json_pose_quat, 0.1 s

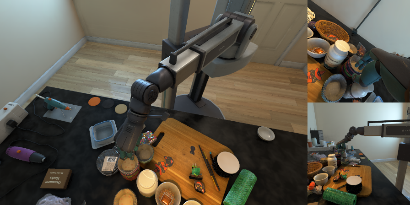R 264 -684 139, 5 -7 -100, 49 -87 8, 20, tips 16 30 122, 23 65 123, 6 65 123, -9 31 78, -18 32 70. Camera 478 -729 671, -54 33 -77, 52 85 0
{"arm": {"position": [0.264, -0.684, 0.139], "rotation": [0.038, 0.966, 0.254, 0.015], "gripper": 0.020, "thumb": [0.016, 0.030, 0.122], "index": [0.023, 0.065, 0.123], "middle": [0.006, 0.065, 0.123], "ring": [-0.009, 0.031, 0.078], "little": [-0.018, 0.032, 0.070]}}

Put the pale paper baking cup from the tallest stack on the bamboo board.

{"arm": {"position": [0.264, -0.685, 0.132], "ring": [-0.009, 0.031, 0.077], "little": [-0.018, 0.033, 0.070]}}
